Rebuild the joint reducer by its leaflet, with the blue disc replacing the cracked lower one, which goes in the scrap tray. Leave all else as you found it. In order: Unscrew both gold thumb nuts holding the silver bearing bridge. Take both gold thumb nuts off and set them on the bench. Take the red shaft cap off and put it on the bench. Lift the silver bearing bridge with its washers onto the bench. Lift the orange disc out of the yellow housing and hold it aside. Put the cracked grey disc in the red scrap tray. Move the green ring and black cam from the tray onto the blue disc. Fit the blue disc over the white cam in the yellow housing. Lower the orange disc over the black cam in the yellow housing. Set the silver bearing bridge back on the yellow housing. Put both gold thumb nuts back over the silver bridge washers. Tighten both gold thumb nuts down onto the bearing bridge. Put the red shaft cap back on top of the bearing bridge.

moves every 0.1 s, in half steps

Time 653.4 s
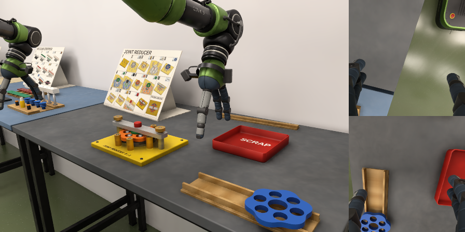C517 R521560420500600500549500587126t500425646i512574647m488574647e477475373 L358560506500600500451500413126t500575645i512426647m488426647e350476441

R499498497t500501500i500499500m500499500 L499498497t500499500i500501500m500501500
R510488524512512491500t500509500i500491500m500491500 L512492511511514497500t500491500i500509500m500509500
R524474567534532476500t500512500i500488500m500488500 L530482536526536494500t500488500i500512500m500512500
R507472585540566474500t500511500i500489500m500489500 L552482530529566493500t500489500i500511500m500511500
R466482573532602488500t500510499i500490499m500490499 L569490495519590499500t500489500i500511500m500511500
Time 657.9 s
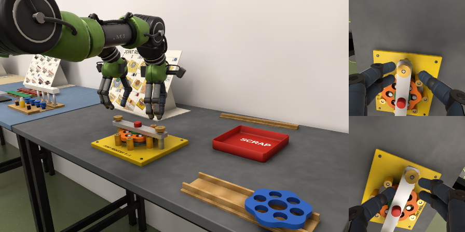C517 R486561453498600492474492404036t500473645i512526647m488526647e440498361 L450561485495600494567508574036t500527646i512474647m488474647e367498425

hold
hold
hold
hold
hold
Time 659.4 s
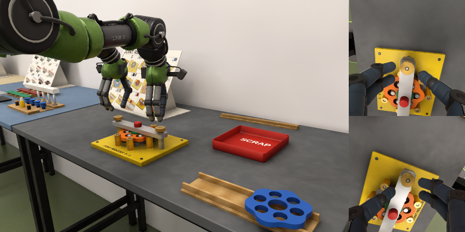C517 R487562450498600493474493404036t500473645i512526647m488526647e440498361 L450562482495600495567507574036t500527646i512474647m488474647e368498425

R506540494 L506542494
R505542496 L502544497
R501540498 L501542498
R499528497 L498530499
R498516499
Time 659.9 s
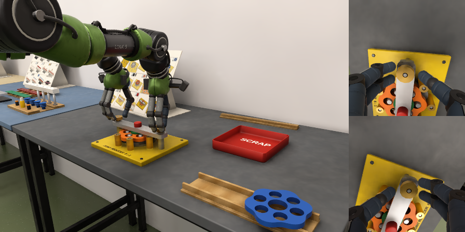C517 R488570450498600493474493404036t500473645i512526647m488526647e441497362 L451570482495600495568507573036t500527646i512474647m488474647e370497426

hold
hold
hold
hold
Rt500504500i500496500m500496500 L498500499t500495500i500504500m500504500
R499500497t500505500i500495500m500495500 L498502499i500505500m500505500
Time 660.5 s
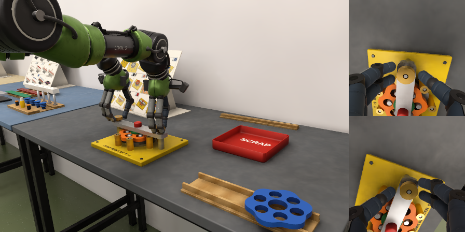C517 R488570450498600493474493404035t500474645i512526647m488526647e441497362 L451571482495600495568507573035t500526646i512474647m488474647e369497426

Ri500495500m500495500 Lt500494500i500505500m500505500
Rt500505500i500495500m500495500 L499500497t500494500i500505500m500505500
Rt500505500i500495500m500501500 Lt500494500i500505500m500505500
R498498499500496500500i500495500m500501500 L499500497500496500500t500499500i500505500m500501500
R498498499500472500500t500501500i500499500m500498500 L498500499500472500500i500502500
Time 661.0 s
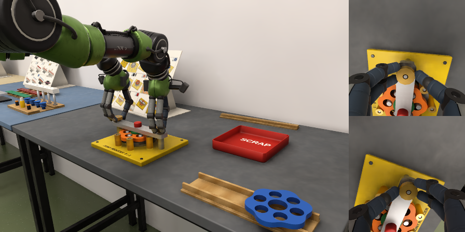C517 R488570449498600493474493404024t500480646i512520647m488523647e441497362 L451571482495600495567507574024t500521646i512481647m488479647e370497426

R497500498500440500500t500512495i500490496m500488496 L498500499500440500500t500485494i500510496m500511496
R497500498500402500500t500522489i500482492m500480493 L497500498500402500500t500472487i500519492m500522492
R497498498500374500500t500523489 L498498499500374500500t500464479i500526488m500529487
R497498498500354500500t500525488i500483493m500480493 L498496499502354501500
R496496495502344501500t500527486i500481492m500477491 L498496496502344501500t500467481i500524489
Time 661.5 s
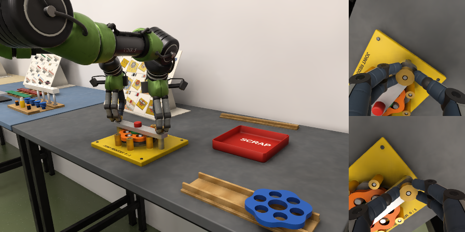C517 R487571450503600492535491407019t500482644i512516645m488520646e446495366 L450571482499600491511509599018t500517644i512484646m488481646e375495427

R496496495502340504500t500530484i500479491m500475490 L499496497503340502500t500468482
R498496495501338503500t500531482i500478490m500474489 L499496497503338502500
R499496493501338503500 L501496498503338502500
R501496494499338502500 L501494498502338504500
R502496492498338503500 L501494498501338503500
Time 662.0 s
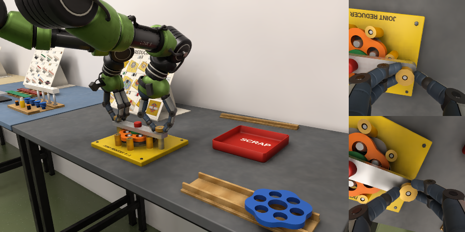C517 R487571450509600500599491489018t500482644i512515645m488520646e454488378 L450571481507600496418509556018t500517644i512484646m488481646e388487434

R504496493496338502500 L503494499501336503500
R506496494496338502500 L502494501499336502500
R507496495497338501500 L502494501498336503500
R507496495498336499500 L502496501498338503500
R509496496498336499500i500480491 L503496502497336501500
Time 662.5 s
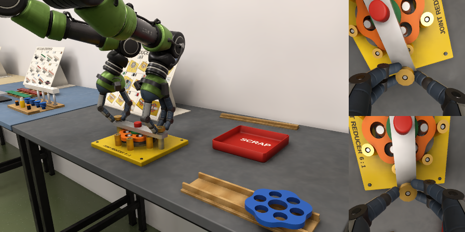C517 R486571449503600508555492583019t500481644i512515645m488519646e456480389 L450571480507600504413508452018t500518644i512484646m488481646e396479443

R511496497498336496500 L502496504497336501500
R512496500498338496500 L502496504498336499500
R511496501498338495500 L500496504498336499500
R510496503500338496500 L500496504498336499500
R509496505500336496500 L500496504497336498500
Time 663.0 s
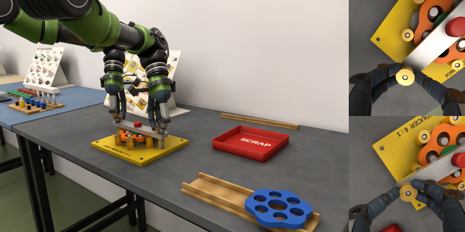C517 R487571448494600507451491587018t500482644i512515645m488519646e448486385 L451571481499600509504509400018t500518644i512484646m488481646e387485443

R508496507500336496500 L498496503497336498500
R507494508501336494500 L498496503499336497500
R505494507503336495500 L496496502499336497500
R502494508503338495500 L496496502500338496500
R501494507505342496500 L495496502500342496500
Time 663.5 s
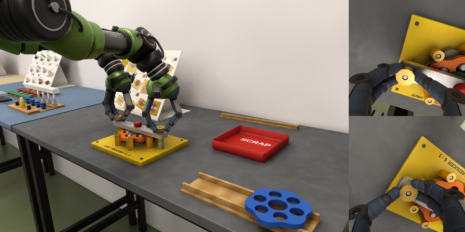C517 R488570448490599498401490495018t500482643i512515645m488520646e441494371 L451571481491600503591509459018t500518644i512484646m488481646e374494434

R500494509505358496500 L496496500500358496500
R498494508505378496500 L496496500503378495500
R499494506505414496500t500530484m500473488 L497496498503414495500
hold
R497494505505478498500
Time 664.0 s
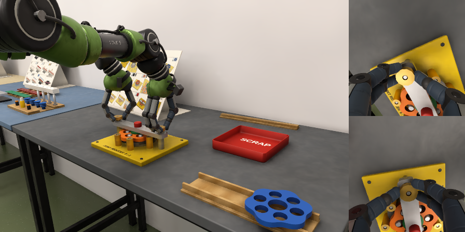C517 R488570449495600493431491428018t500483643i512515645m488520646e440497364 L451571482493600497594507532018t500518644i512484646m488481646e369497428

hold
hold
hold
R496494502t500526487i500482492m500476490 L498494496t500472486i500521490m500525489
R496494502501506498500t500511496i500492497m500490497 L498494496500504500500t500488496i500509497m500511497
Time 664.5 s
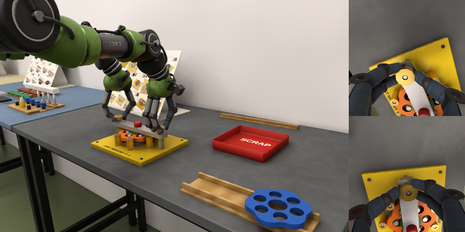C517 R488570449495600494434492425019t500482643i512516645m488520646e440497363 L451571482493600498593507535019t500518644i512484646m488481646e369497427

R496492502501530498500t500499500i500501500m500501500 L498494496500528500500t500501500i500499500m500499500
R496494502501560498500t500498500i500502500m500502500 L498494496500560500500t500501500i500498500m500498500
R497494501500598500500t500497500i500502500m500503500 L498494496500598500500t500502499i500497500m500497500
R497496501501626498500t500497500i500503500m500503500 L499496497498626499500t500502499i500496500m500496500
R499496502501646498500 L499496497498646499500t500504499i500494500m500495500
